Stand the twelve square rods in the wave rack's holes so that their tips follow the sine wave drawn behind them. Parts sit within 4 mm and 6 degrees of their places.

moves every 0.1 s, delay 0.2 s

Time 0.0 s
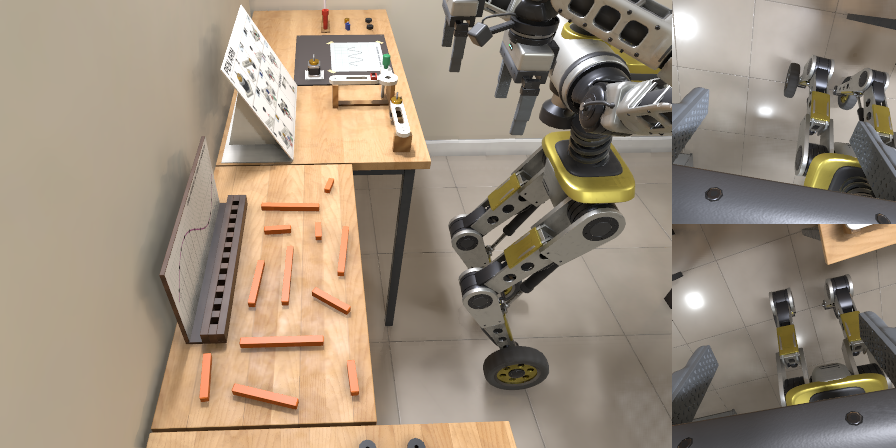C544 R561613492500600500502500600110e565591556 L576612433500600500502500600110e630578389

hold
B500500502
B500500509
B500500518
B500500527
B500500535
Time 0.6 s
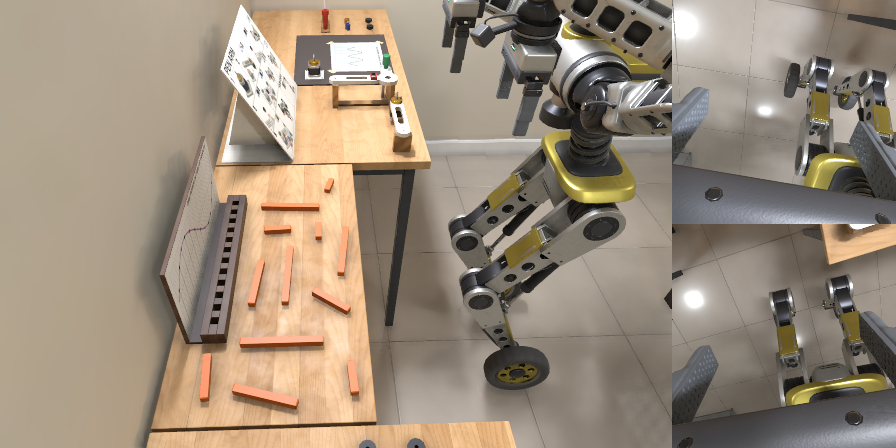C544 R561614489500600500500500600110e564591554 L578612431500600500500500600110e633578389

R500500499 B500500543
L501500499 B500500551
B500500557
B500500563
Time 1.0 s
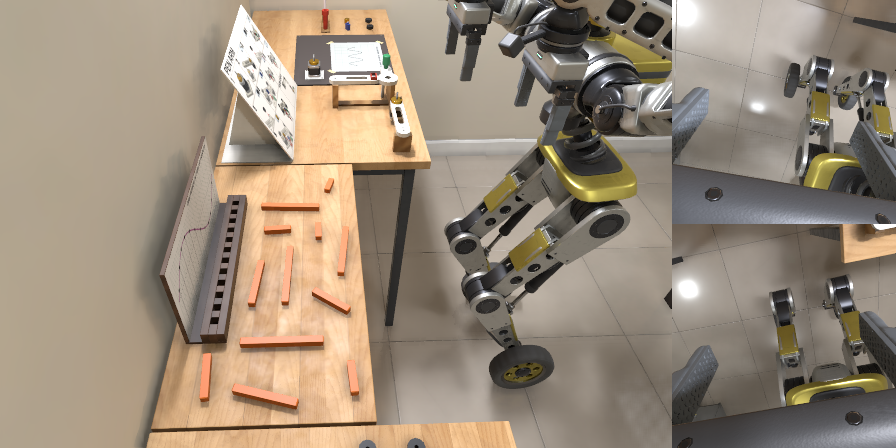C544 R564614479500600500487500599110e559591543 L588612423500600500487500599110e648578388

B500500569
B500500574
B500500577
B500500579
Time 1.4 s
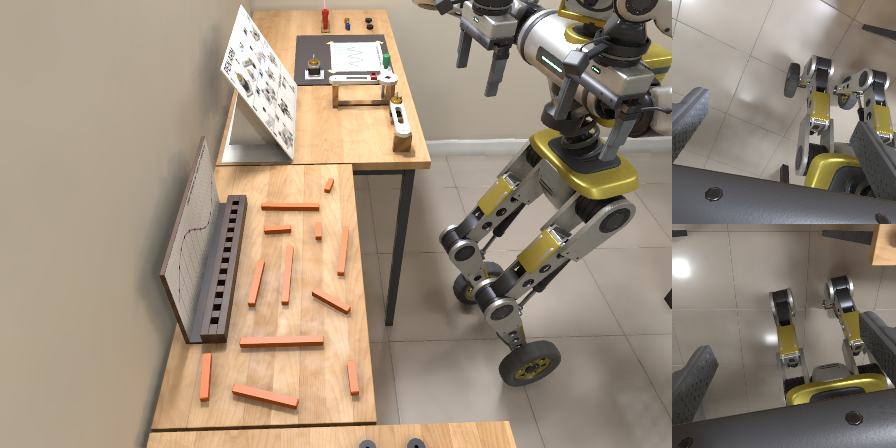C544 R572614463500600500467500594110e553591525 L606612413500600500467500594110e672578391

B500500581
B500500582
R501500500 B500500582
B500500580
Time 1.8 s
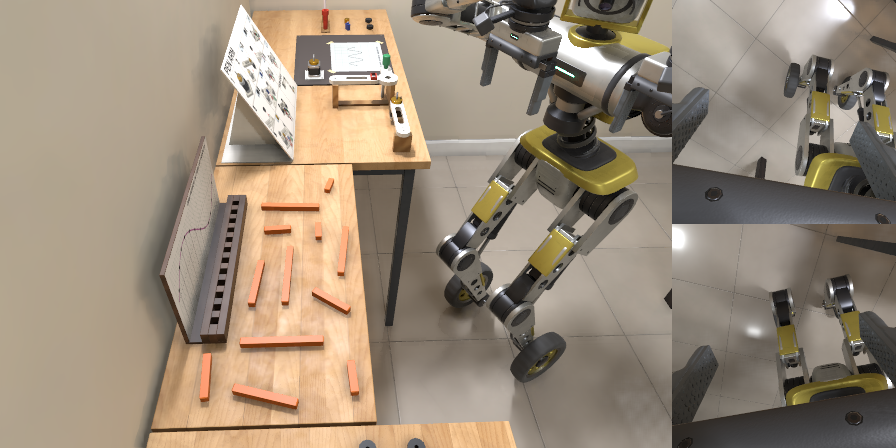C544 R584614446500600500445500584110e551591502 L630612406500600500445500584110e699578401

B500500578
B500500575
B500500571
B500500565
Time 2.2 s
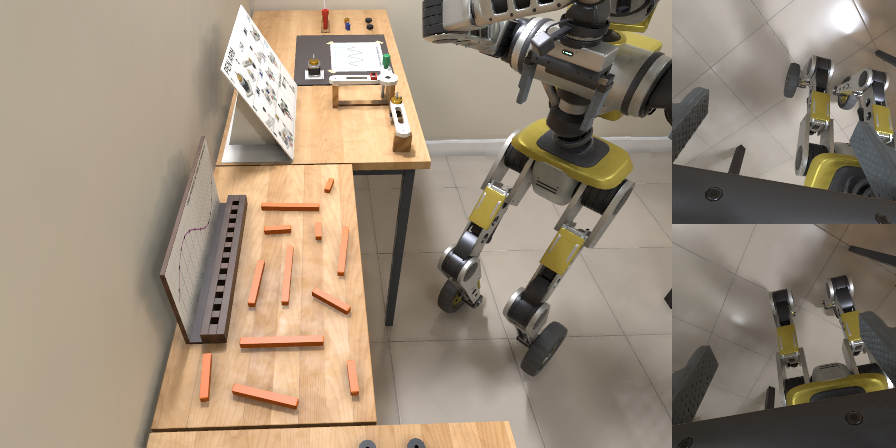C544 R601614434500600500427500568110e555591480 L654612406500600500427500568110e723578417

B500500560
R499500500 B500500553
B500500546
B500500538
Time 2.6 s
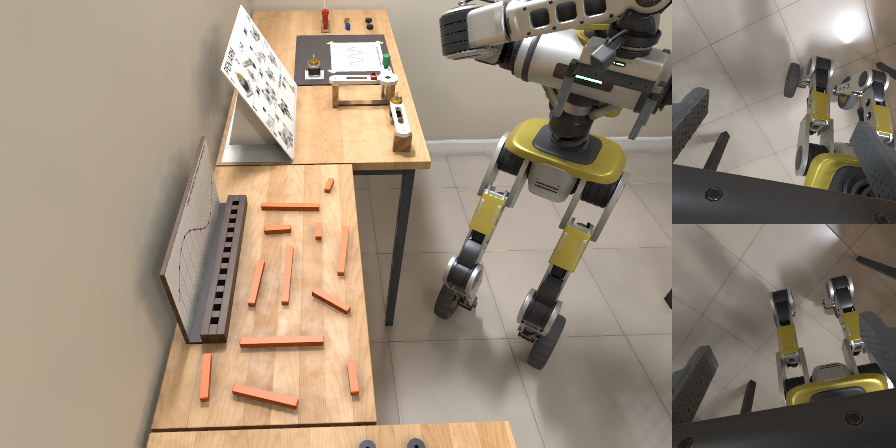C544 R615614427500600500416500554110e562591464 L673612409500600500416500554110e738578433

B500500530
L499500500 B500500522
R499500500 B500500513
B501500505
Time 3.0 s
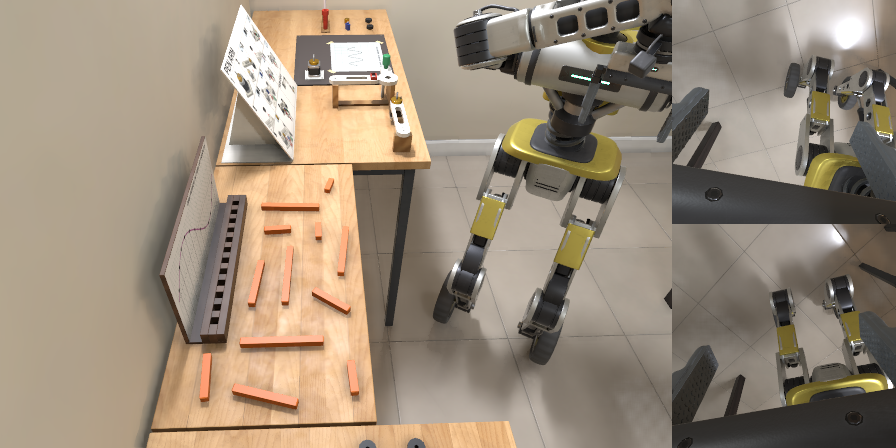C544 R622614424500600500411500545110e566591456 L682612412500600500411500545110e744578442

B508500500
B520500499
B533500500
B544500501
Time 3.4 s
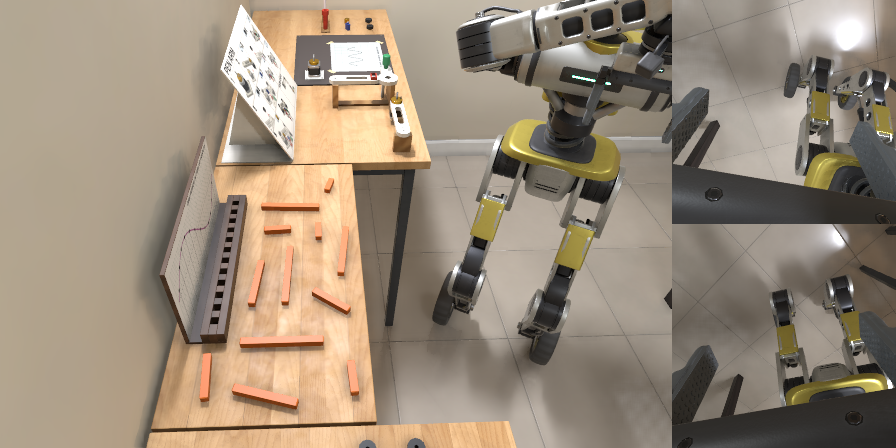C544 R621613421500600500410500545110e564591452 L681611410500600500411500545110e743578439

B553500501
B559500500
B563500500
B564500500
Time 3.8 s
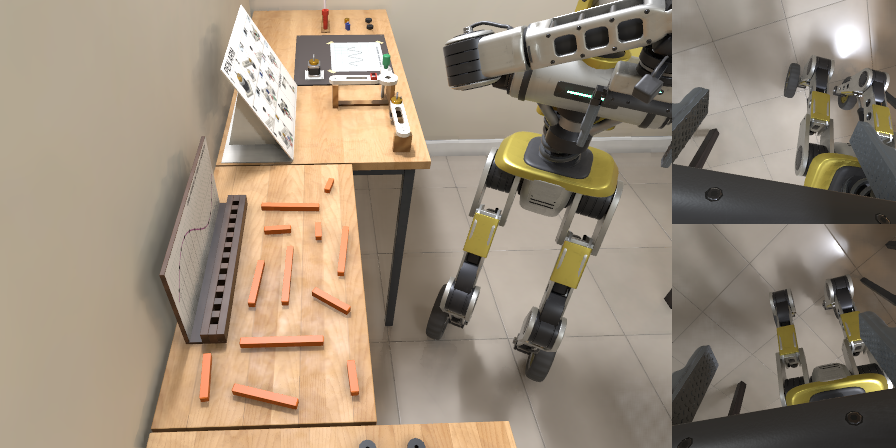C544 R611613401500600500410500544110e555591432 L671612390500600500410500544110e733578420

B563500500
B558500500
B552500500
B543500501
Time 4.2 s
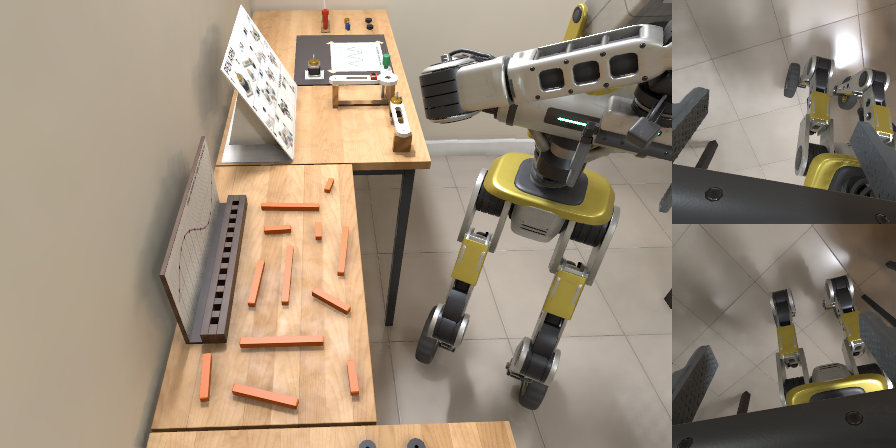C544 R599614376500600500410500545110e543591408 L659612365500600500410500544110e721578396

B532500501
B520500500
hold
B501500496
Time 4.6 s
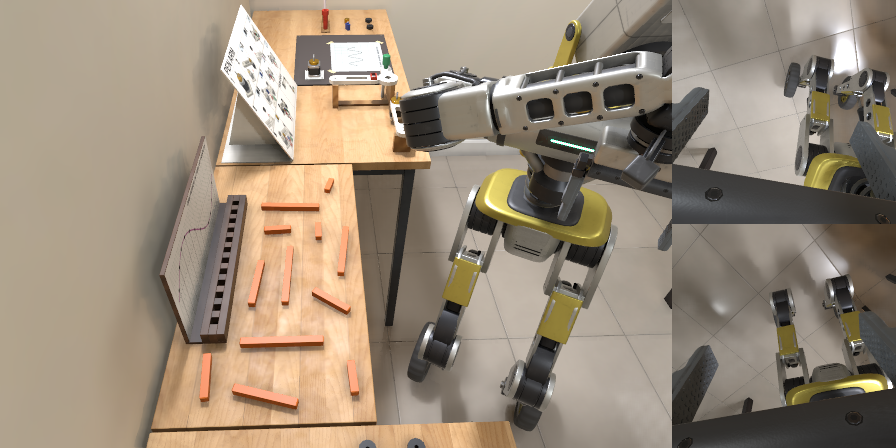C544 R593614363500600500410500544110e536591394 L652612352500600500410500544110e714578382

B501500490
B504500482
B506500474
R499500500 L499500499 B507500467
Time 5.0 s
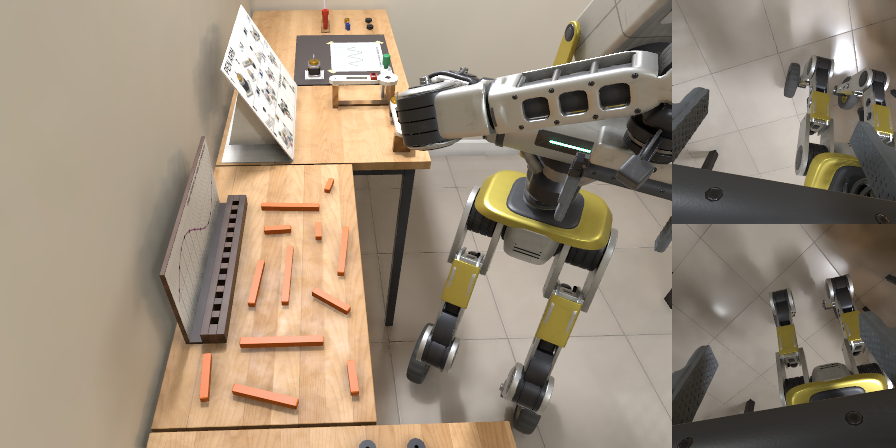C544 R590613363500600500412500547110e534591396 L649612350500600500412500547110e712578379

L499500500 B508500460
B509500453
R499500500 B510499447
L499500500 B511499442
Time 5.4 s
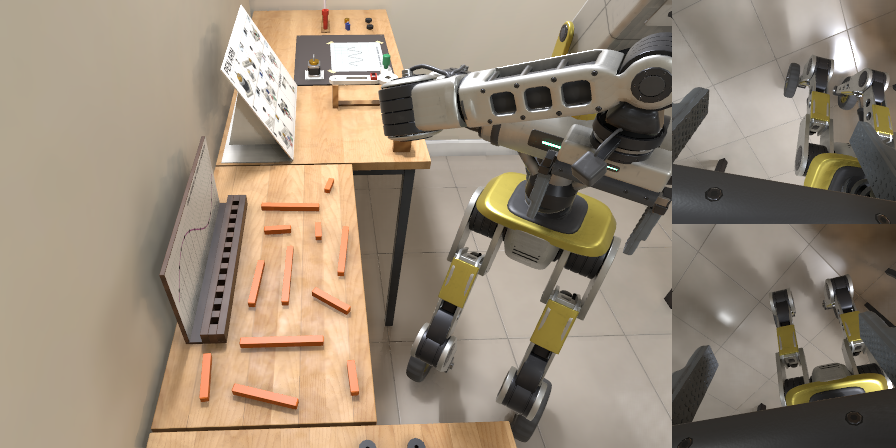C544 R579613364500600500418500557110e527591403 L636612344500600500418500557110e702578365

B512499437
B513499431
B514499427
B514499424
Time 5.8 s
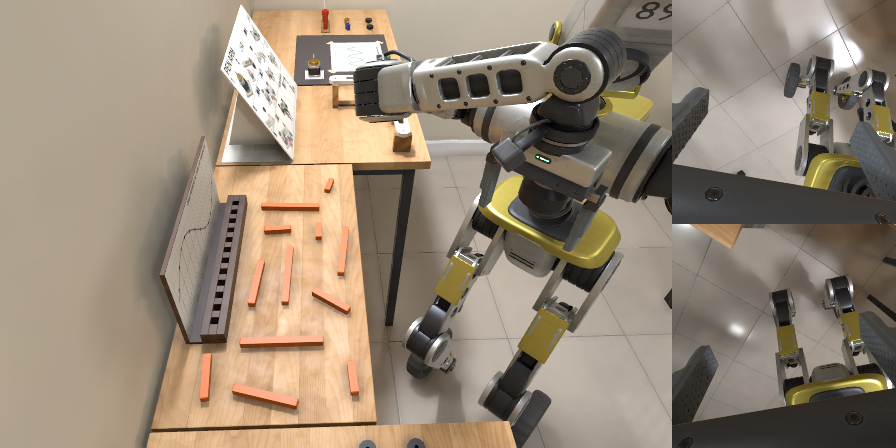C544 R561613368500600500430500572110e518591416 L613612337500600500430500572110e682577345

B514499421
B515499419
B516499417
B516499417
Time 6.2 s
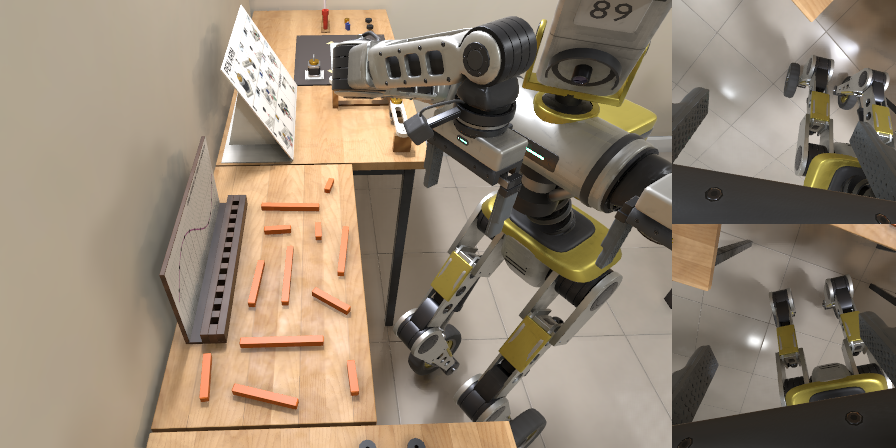C544 R541613377500600500449500586110e510591434 L584612335500600500449500586110e653577327

B516499417
R500500501 B515499417
B515499418
B515499420
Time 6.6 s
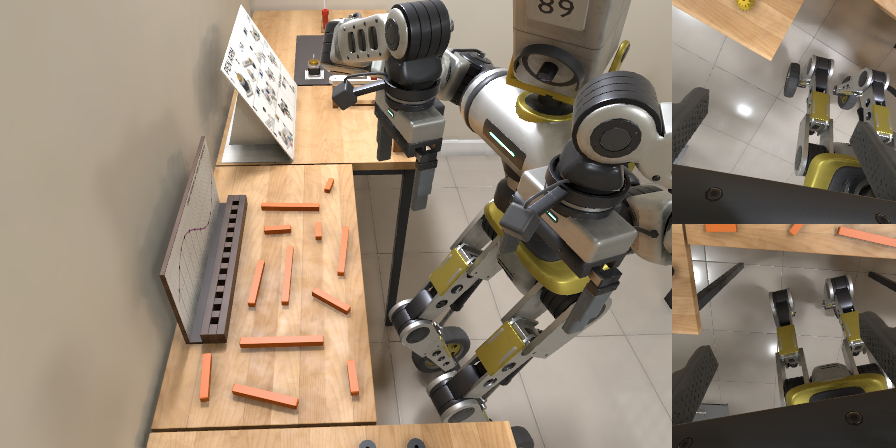C544 R522613392500600500472500596110e507591455 L554612341500600500472500596110e618577315

B515499423
B514499426
B513499430
B512499434
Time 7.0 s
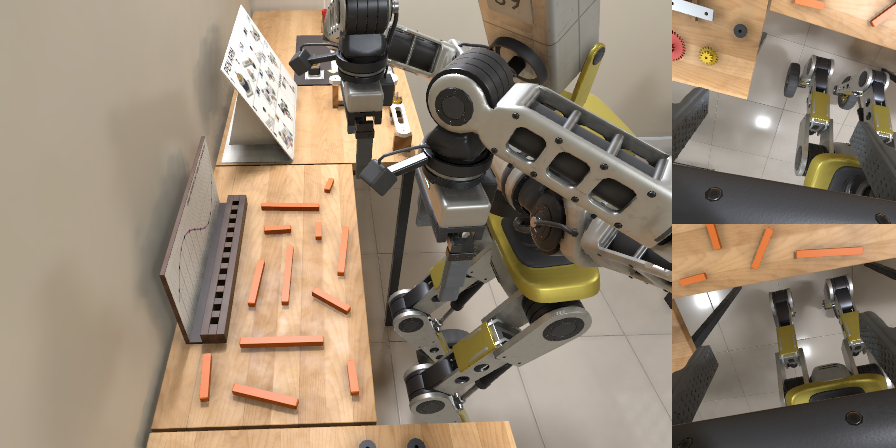C544 R509614410500600500496500600110e509591475 L527612352500600500496500600110e584577313

B511499439
B510499445
B509500451
R500500499 B508500457
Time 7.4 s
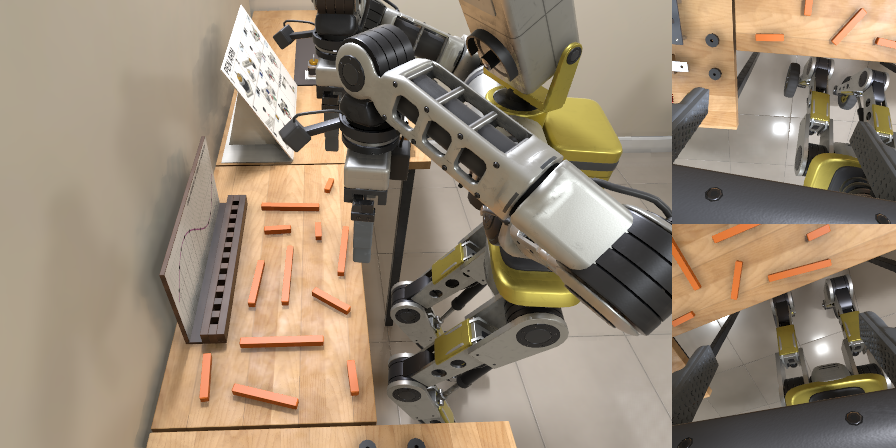C544 R501614427500600500514500599110e514591490 L509612366500600500514500599110e557577317

L500500499 B507500464
B506500472
B504500479
L501500499 B502500486
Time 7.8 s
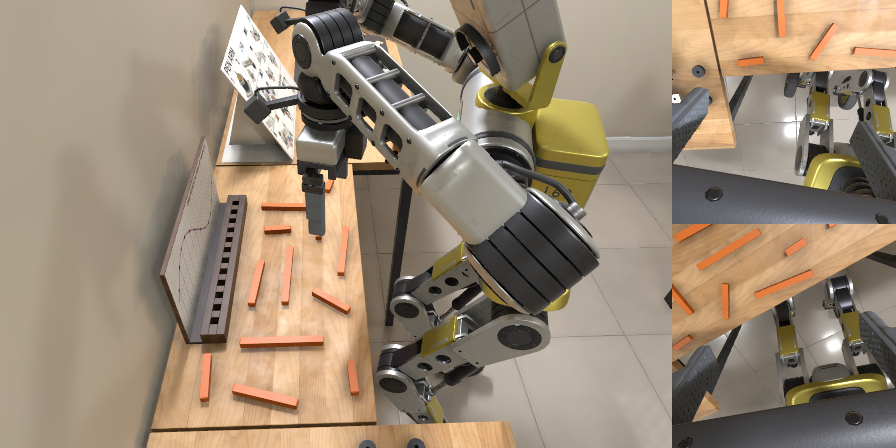C544 R498614436500600500525500597110e518591498 L499612376500600500525500597110e542577321

R501500499
hold
R500500499
hold
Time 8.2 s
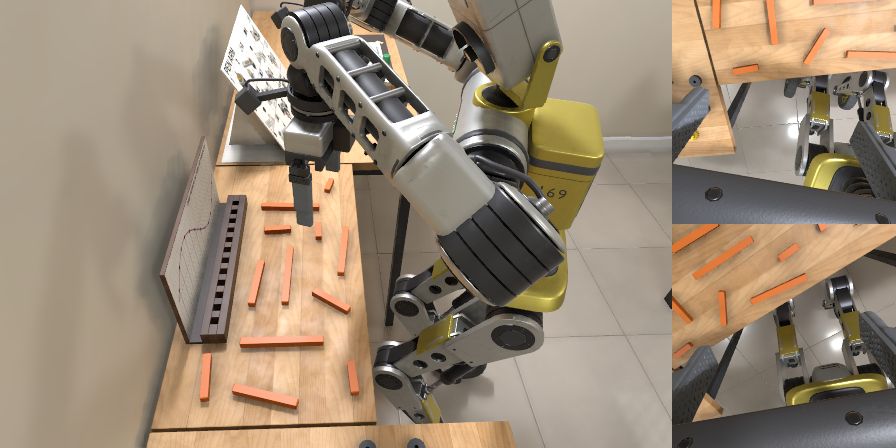C544 R498614438500600500528500596110e519591500 L498612378500600500528500596110e539578322

hold
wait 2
R500497500e500497500 L500497500e500497500
R500490500e500490500 L500490500e500490500
R500481500e500482500 L500481500e500482500
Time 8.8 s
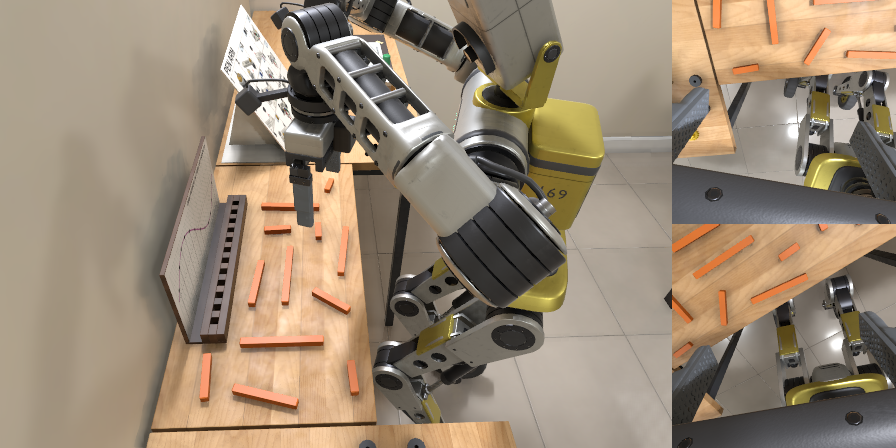C544 R498613438500600500528500596110e519590500 L498611378500600500528500596110e539577322

R500475500e501477499 L500475500e500477501
R500474500e501476499 L500474500e501476502
R500478500e500479500 L500478500e501479501
R500481500e500480500 L500481500e500481500
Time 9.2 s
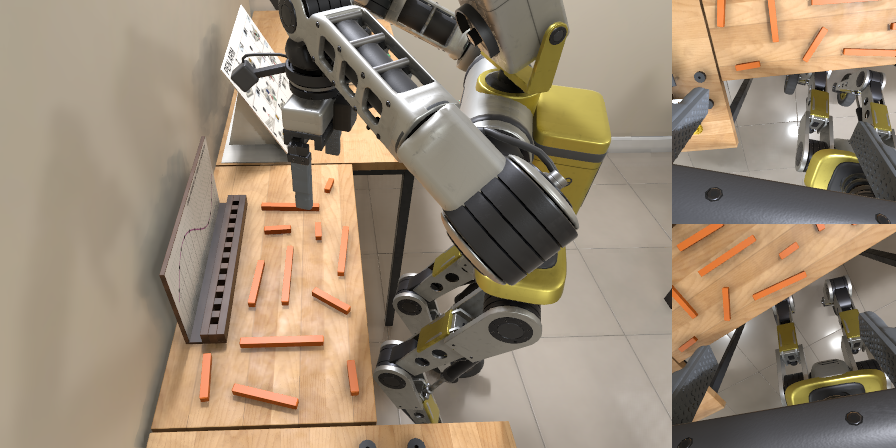C544 R498603438500600500528500596110e519581499 L498601378500600500528500596110e539568323

R500481500e500481500 L500481500e500481500
R500481500e500481500 L500481500e500481500
R500484500e499483501 L500484500e499482499
R500491500e498488502 L500491500e499487498
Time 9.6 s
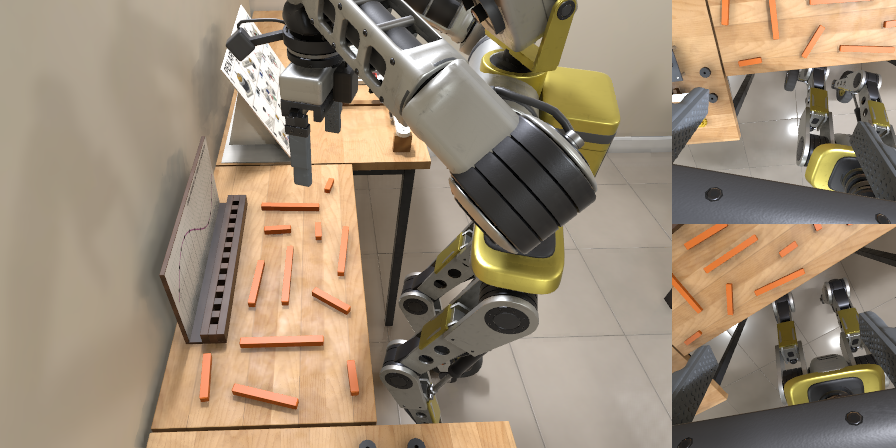C544 R498594438500600500528500596110e519572499 L498593378500600500528500596110e539560323

hold
hold
R500500500
hold
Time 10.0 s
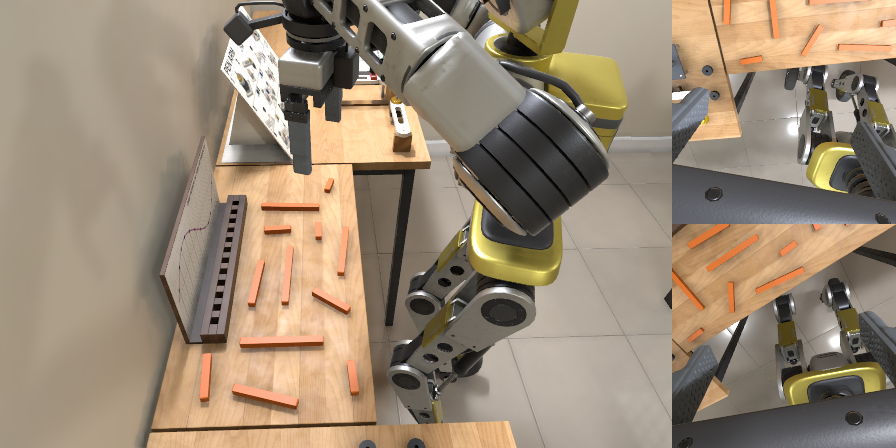C544 R498593438500600500528500596110e519570500 L498591378500600500528500596110e539556322

hold
R500501506500498501500e503497508
R501502515500496503500e507494520
R503504526499494506500e512493533
R505505534499491507500e519492543
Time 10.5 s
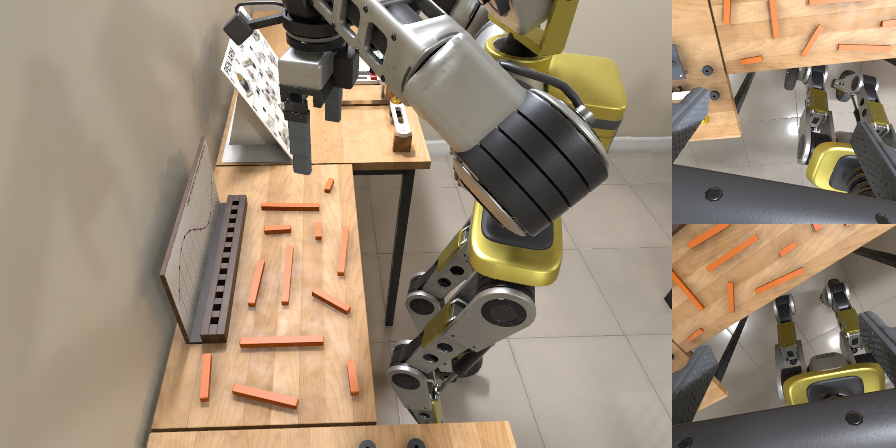C544 R498593440499600500526500597110e520568504 L498590378500600500528500596110e539556322

R506506540499489508500e522497547
R506507542499489509500
R507507544499489509500
R509507545499488509500
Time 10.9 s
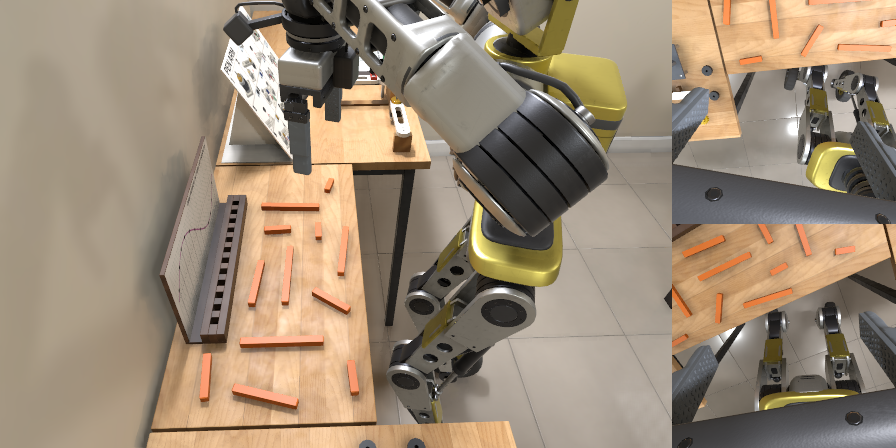C544 R500595455487599497512504599110e528568524 L498590378500600500528500596110e539557322

R511507544499488509500
R511507543500489509500
R512507543500489509500e541520539
R513506543500489509500
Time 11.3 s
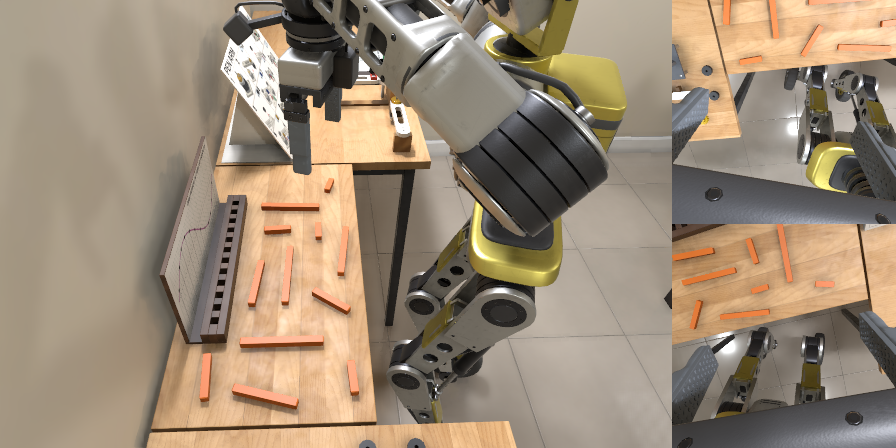C544 R504598475474596492493507600110e541577543 L498590378500600500528500596110e539557322

R515505543499488509500
R515505543499488509500
R516506543499489509500
R517506542500489509500
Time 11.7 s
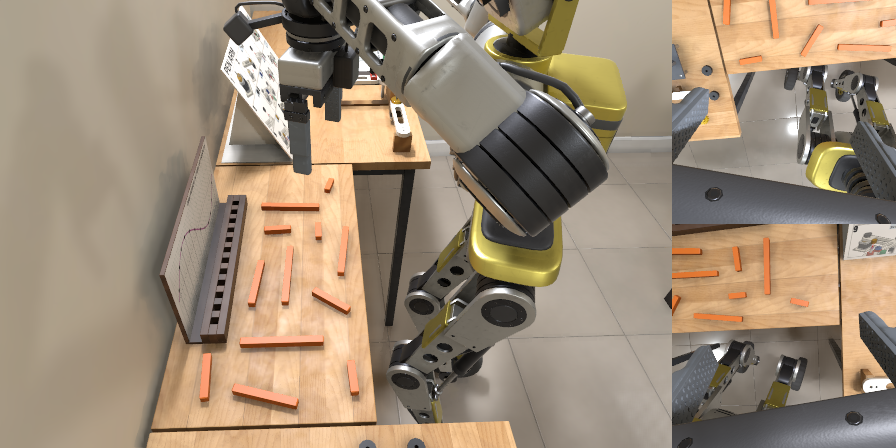C544 R510601493463591485475506597110e564588558 L498590378500600500528500596110e539557322

R517504538500490508500
R514503533500491507500
R509502523500493505500
R505501511500496503500e517507498
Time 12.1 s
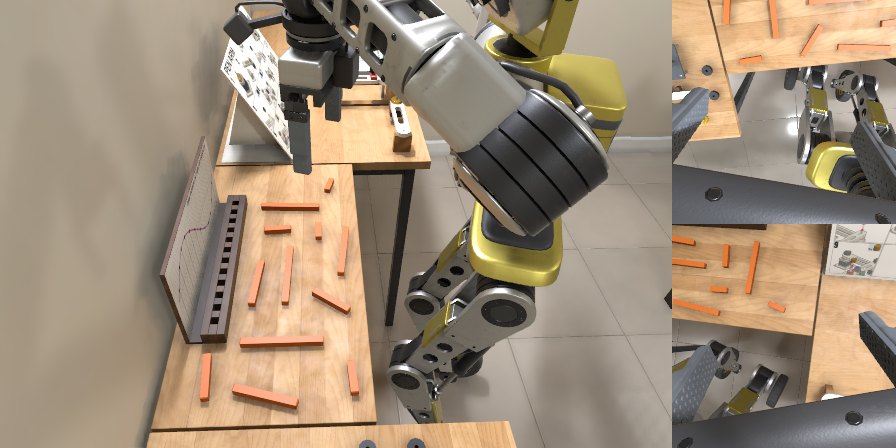C544 R517603511454586477460503592110e591595562 L498590378500600500528500596110e539557322

R502500505500498501500e502511500 Le500499500
R502500506500499501500e497513501
R502503506500498501500e493518501 Le499498499
R502503504e485524501
